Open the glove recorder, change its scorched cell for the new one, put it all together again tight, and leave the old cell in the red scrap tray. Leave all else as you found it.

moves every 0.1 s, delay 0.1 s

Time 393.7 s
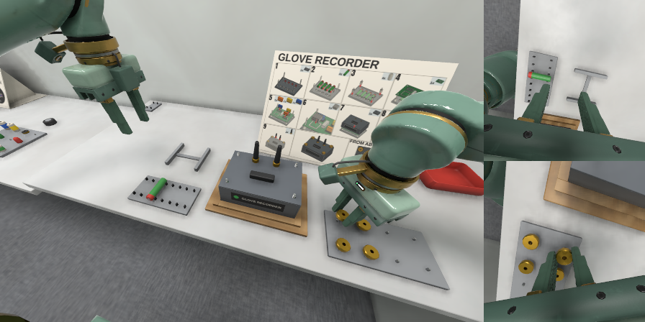C545 R554582292501600500475500597023e613510254 L439550331499600500527500596045e383520292

R500504500
R500504500
R500503500
R500503500
R500503500
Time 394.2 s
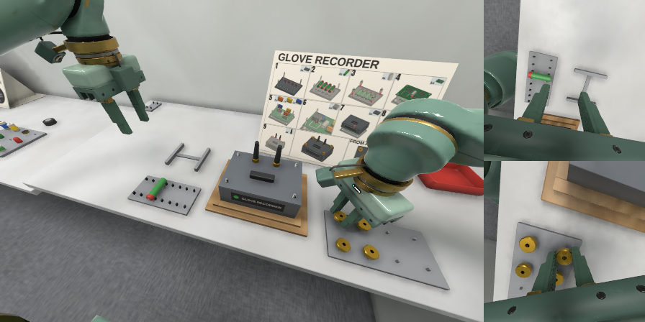C545 R554585292501600500475500597023e613511255 L439550331499600500527500596045e383520292

R500503500
R500503499
R500503499
R500504500
hold
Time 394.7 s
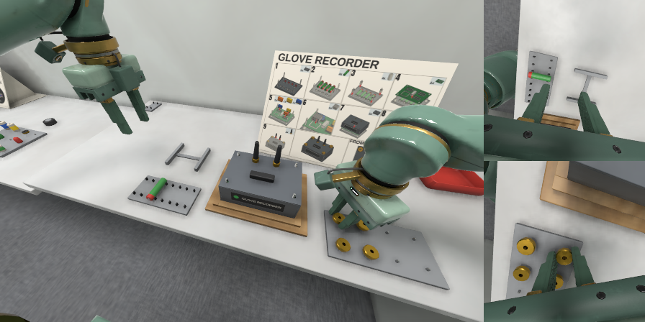C545 R554587292501600500475500597023e613512255 L439550331499600500527500596045e383520292

R500499499
R500499500
hold
hold
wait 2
R500500500500500500515
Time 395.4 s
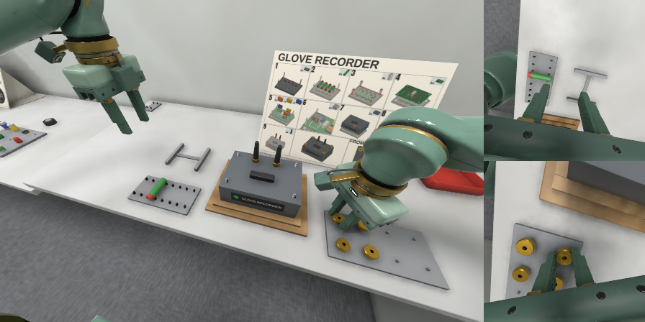C545 R554587292501600500475501597023e613512255 L439550331499600500527500596045e383520292

hold
hold
hold
R499491499 L508500497
R499481499 L517500494
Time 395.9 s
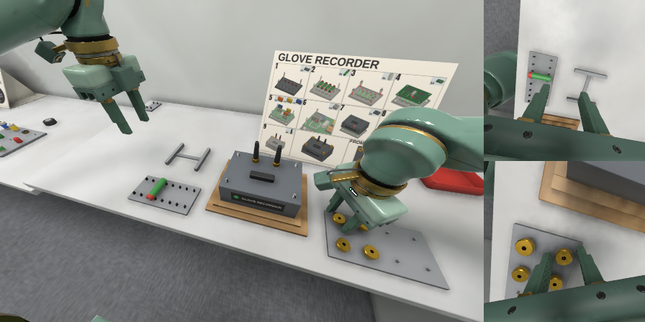C545 R554587292501600499475501597038e613512255 L439550331499600500527500596045e383520292

R501473499 L526499491
R501468499500499500500 L533499490
R505472498500494500500 L536500490
R509480497500490500500 L535501489
R511485496500488500500 L535500488
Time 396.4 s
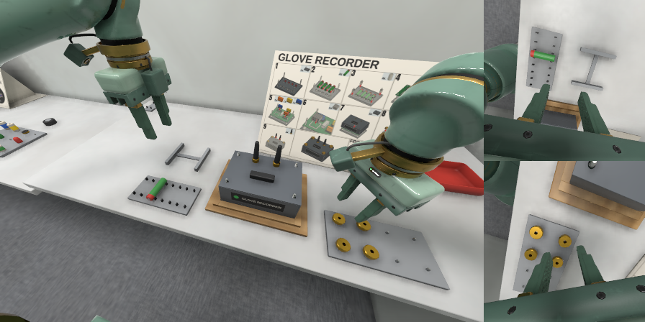C545 R555572292501600500469500595038e613506251 L456551326499600500527500596045e391516298

R512486495500486500500 L536500489
R513487495500486500500 L536500489
R513487495500486500500 L535500489500500499503
R513487496500486500500 L534500489
R513487496500486500500 L534500488500500500493
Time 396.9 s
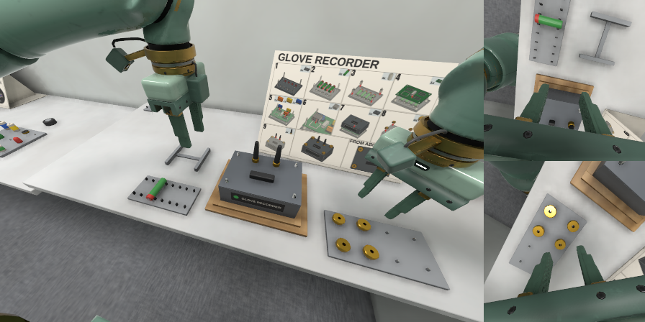C545 R562565289500600500445500584038e617504243 L475551320499600500527500596048e405511305

R513487496500486499500 L534501488
R513486496500486499500 L535502489
R512486496500486500500 L535502489
R512487495500487500500 L535502489500500499496
R510490496500490499500 L535502489
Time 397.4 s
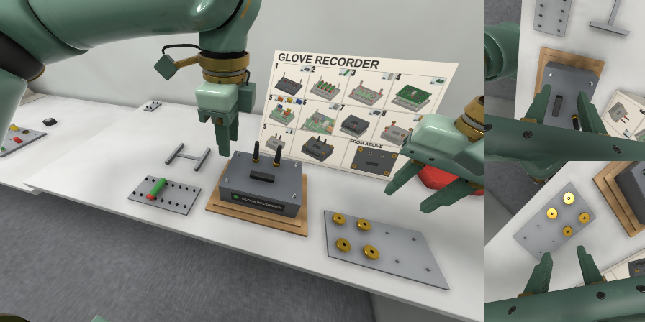C545 R570557287500600501423500564038e620502234 L497552313498600500527501596037e426506311

R507492497500492499500 L533503489
R503495498 L526511491
R500498499500499500500 L519519494
L512521497
R500500500 L506518498
